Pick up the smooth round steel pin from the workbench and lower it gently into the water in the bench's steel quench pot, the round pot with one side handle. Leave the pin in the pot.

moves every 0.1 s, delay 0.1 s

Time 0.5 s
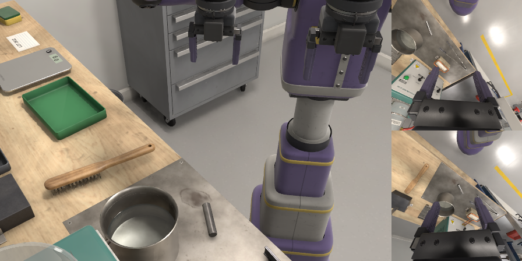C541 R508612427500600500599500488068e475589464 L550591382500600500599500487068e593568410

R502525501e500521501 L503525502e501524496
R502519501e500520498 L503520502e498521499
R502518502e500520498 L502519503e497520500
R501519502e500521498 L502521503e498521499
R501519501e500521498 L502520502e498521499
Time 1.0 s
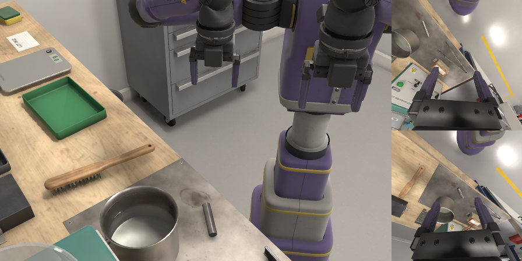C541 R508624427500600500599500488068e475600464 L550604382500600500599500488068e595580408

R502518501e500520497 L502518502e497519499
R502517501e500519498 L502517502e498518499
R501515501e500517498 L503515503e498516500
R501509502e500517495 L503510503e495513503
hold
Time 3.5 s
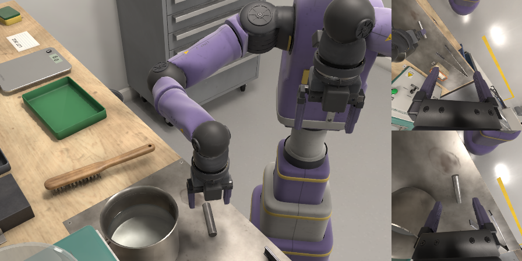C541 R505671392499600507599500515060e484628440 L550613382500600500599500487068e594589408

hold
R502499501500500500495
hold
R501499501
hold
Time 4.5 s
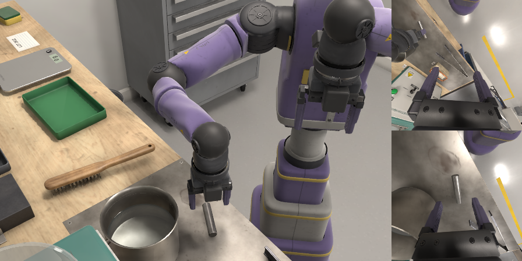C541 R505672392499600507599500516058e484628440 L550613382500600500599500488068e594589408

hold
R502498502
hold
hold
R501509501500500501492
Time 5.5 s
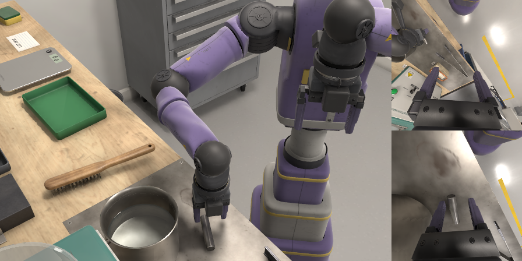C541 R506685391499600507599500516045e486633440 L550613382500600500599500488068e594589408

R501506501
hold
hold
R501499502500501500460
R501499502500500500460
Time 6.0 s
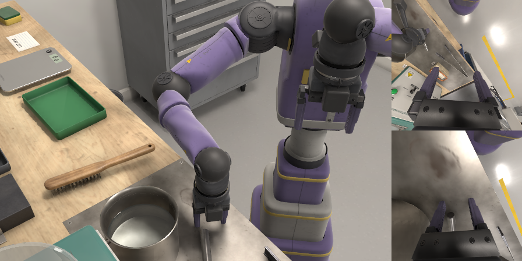C541 R506686391499600507599500515045e486634440 L550613382500600500599500488068e594589408

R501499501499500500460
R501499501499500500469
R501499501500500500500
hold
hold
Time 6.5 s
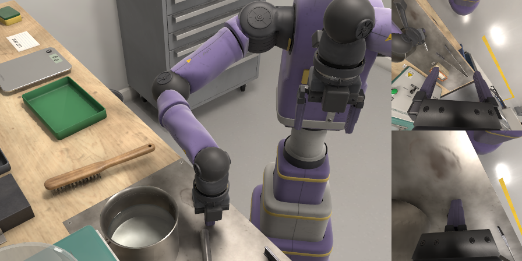C541 R506687391499600507599500515000e486634441 L550613382500600500599500488068e594589408

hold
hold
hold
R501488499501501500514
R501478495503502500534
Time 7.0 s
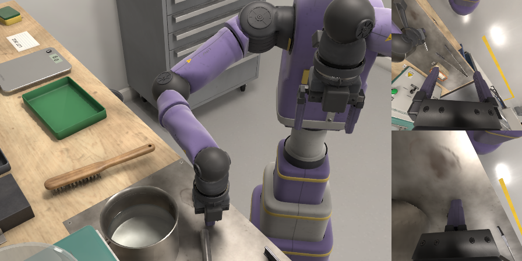C541 R506685391499600507599500515000e486633440 L550613382500600500599500488068e594589408

R500477486504503501500
R500479477504504501540
R499484471505505501529
R498490470505504501500
R499495475
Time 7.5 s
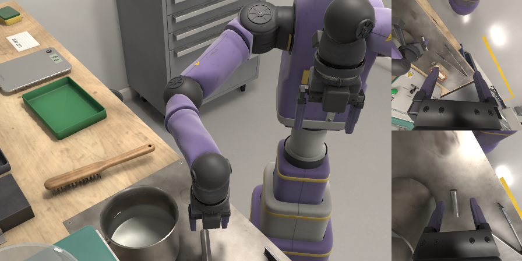C541 R505675377499599517600500507051e497629426 L550613381500600500599500488068e594589408

R500497481500501501500
R500498490
hold
R501500502
hold
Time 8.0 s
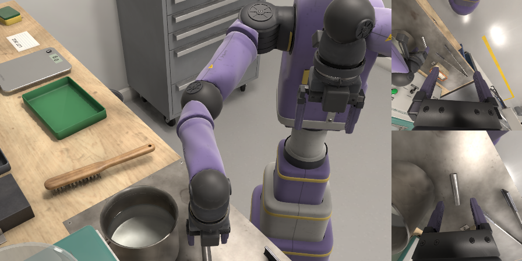C541 R504675372499598517600500506051e503627420 L550613382500600500599500487068e594589408

R502501503500500500492
R502506505500500502500
R501513507500500504486
R500518507499500505500
R500519507499500504500
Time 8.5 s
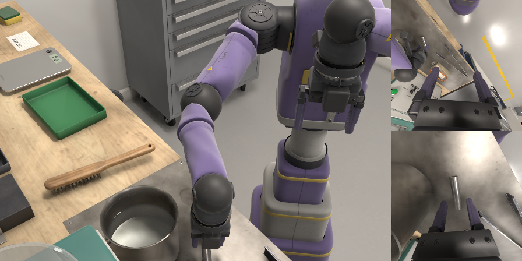C541 R504681373494598517600505507037e502630422 L550613382500600500599500488068e594589408

R500515506
R500510504500500501500
R501505503
hold
hold
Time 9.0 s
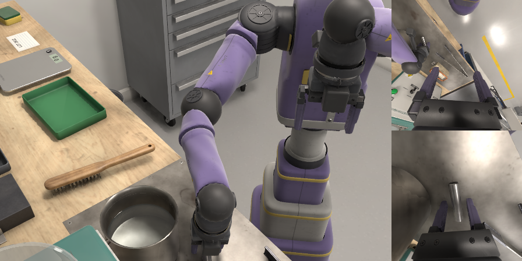C541 R504686374492598517600507507037e502632423 L550613382500600500599500488068e594589408

R501499502500500500463
hold
hold
R502498503
hold
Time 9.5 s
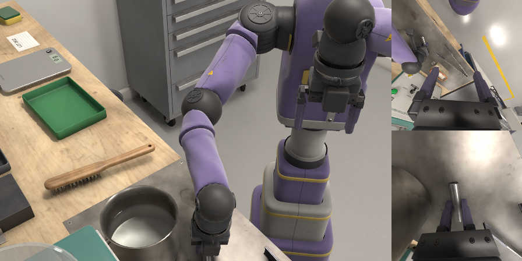C541 R504686374492598517600507507017e502632422 L550613382500600500599500488068e594589408

hold
hold
hold
hold
hold
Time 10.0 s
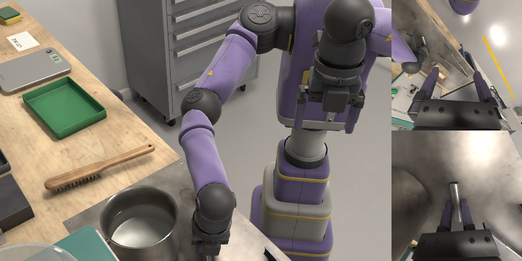C541 R504686374492598517600507507017e502632423 L550613382500600500599500487068e594589408

R501497503
hold
hold
hold
R503488501
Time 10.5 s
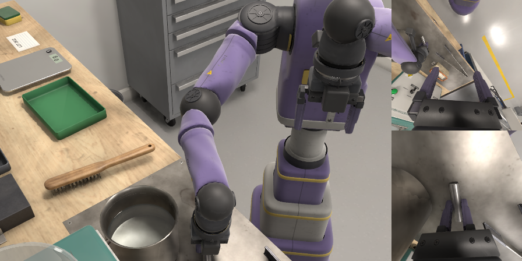C541 R503686374492598517600507507017e502632423 L550613382500600500599500488068e594589408

R503476500
R503464498500499500500e500481494
R502456497500497500500
R498453498499492501500
R492454499499488501500
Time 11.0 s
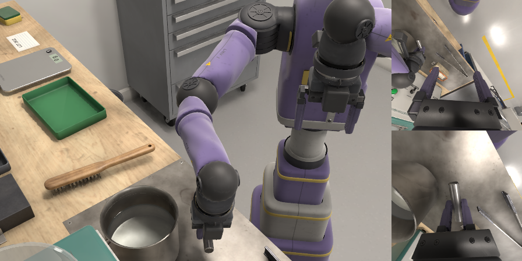C541 R504669372491598516599507510017e501625421 L550613381500600500599500488068e594589408

R482459502500485501500
R474466504500484501500
R466476507499484501500
R460485510499484501500
R458493511499485501500
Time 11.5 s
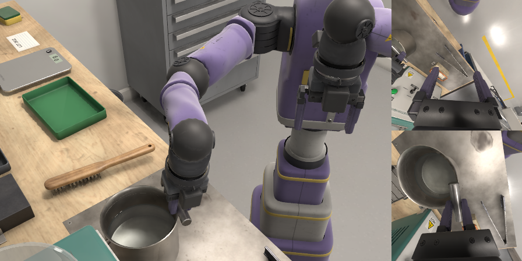C541 R487651374486598511591509541017e494615425 L550613382500600500599500488068e594589408

R460498510499486501500
R470501509499490501500
R480502507499495501500
R489503505500498501500
R495503504500499501500
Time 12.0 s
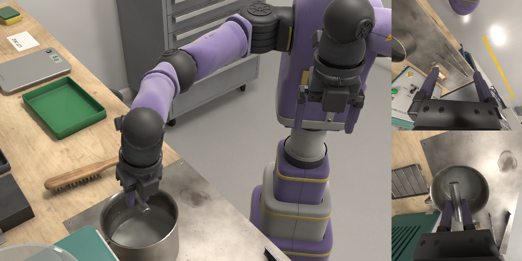C541 R471651377484598507583509555017e491614428 L550613382500600500599500488068e594589408

hold
R501500503
hold
hold
hold
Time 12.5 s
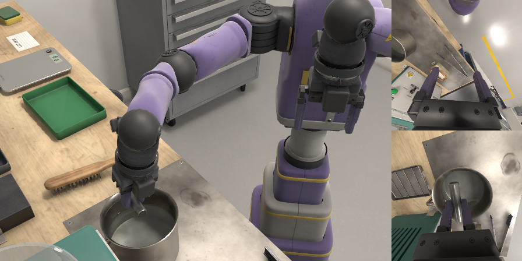C541 R470652377483598507583510555017e490614429 L550613382500600500599500488068e594589408

hold
hold
R504499503
hold
hold
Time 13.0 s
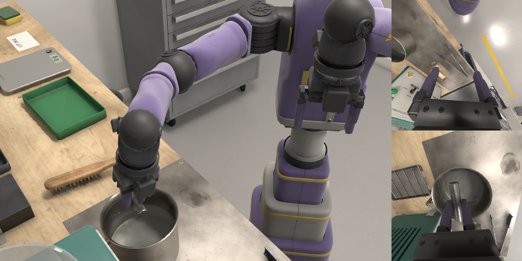C541 R471652377483598507583510555017e490614429 L550613381500600500599500488068e594589408

R502499502
hold
R503504503
R505514504500500500500
R505525504501500499500
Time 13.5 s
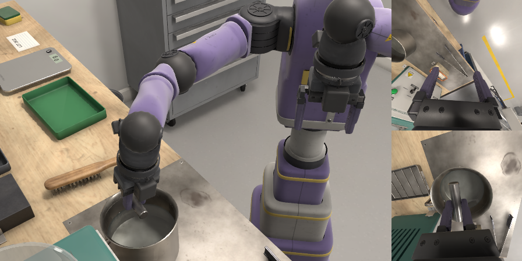C541 R471656377483598507583510555017e490616429 L550613382500600500599500488068e594589408

R504534503
R504534503501500499500
R503526503
R502519503
R502516503
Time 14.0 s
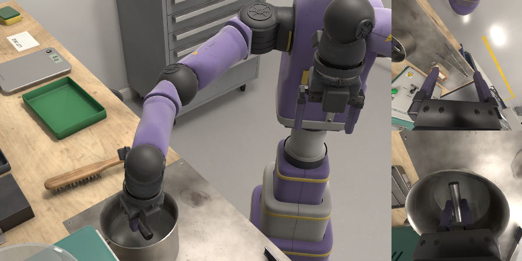C541 R472671378485598509583507555017e491622429 L550613381500600500599500488068e594589408

R502516502
R502516502
R502515503
R503513503
R502511503
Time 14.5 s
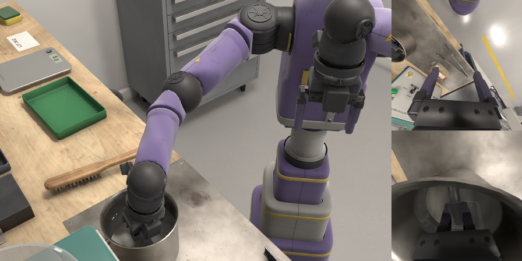C541 R472682377485598509583508555017e493627428 L550613381500600500599500488068e594589408

R502507503
R502504503
hold
hold
hold
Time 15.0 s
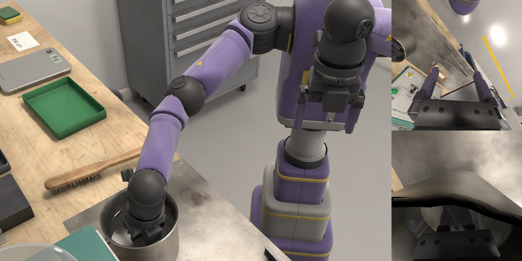C541 R471685377485598509583508556017e495629427 L550613381500600500599500488068e594589408

hold
hold
R503497503
hold
hold
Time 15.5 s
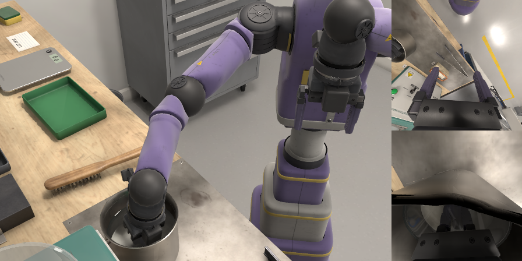C541 R471684377485598509583508555017e494628427 L550613382500600500599500488068e594589408

hold
R502498504500500500517
hold
hold
hold
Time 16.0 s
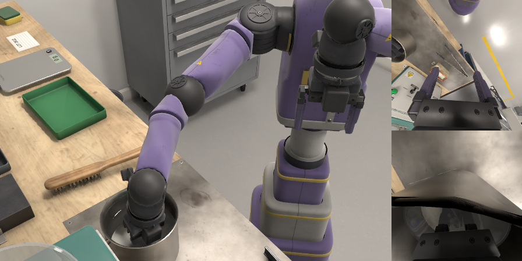C541 R471684378485598509583507555028e494628427 L550613382500600500599500488068e594589408

hold
hold
R502494503
R502485503e500491497
R503475503
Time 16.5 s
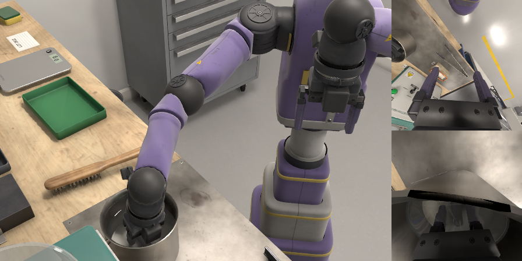C541 R471682377485598509583508555034e493627428 L550613382500600500599500487068e594589408

R503467503
R503459503
R502453503
R503451502500500500506
R503451503
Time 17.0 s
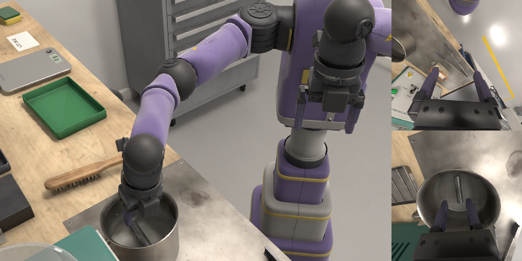C541 R471662378485598509583508555034e490620429 L550613382500600500599500488068e595589408

R504451505501500500528
R506453509
R508461512500500500534e500481501 Le496502501
R508474513
R506486510
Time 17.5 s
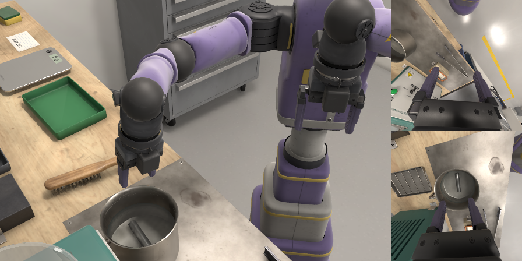C541 R474637381485598509583508556057e489608431 L550613382500600500599500487068e594589408

R504494505
hold
R503500502
hold
hold
